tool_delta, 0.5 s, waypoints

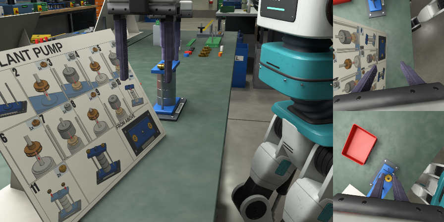R 10 208 1025, 0 100 0, 98 0 19, 26. L -42 167 644, 0 100 0, 98 0 -21, 80. Base. Camera 363, 0 36 93, 100 0 0

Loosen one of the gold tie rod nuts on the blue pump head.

R500500500501500441474 B500500500
